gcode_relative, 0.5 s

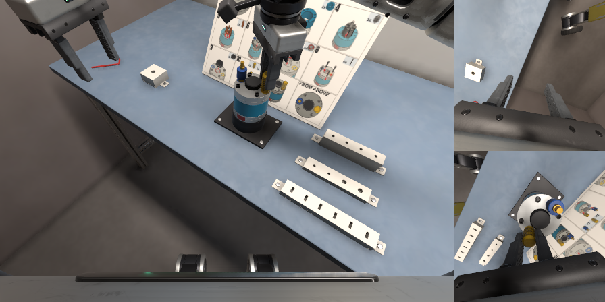R 468 -86 162, 0 -1 -100, 97 25 0, 22. L 450 239 212, 0 0 -100, -90 44 0, 59. Base. Head 0 57. Camera 110 0 439, 54 0 -84, 0 -100 0

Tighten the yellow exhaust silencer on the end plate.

T1 G91 G1 X0.1 Y0.0 Z0.0 A0.0 B0.5 C-6.1 S17.1
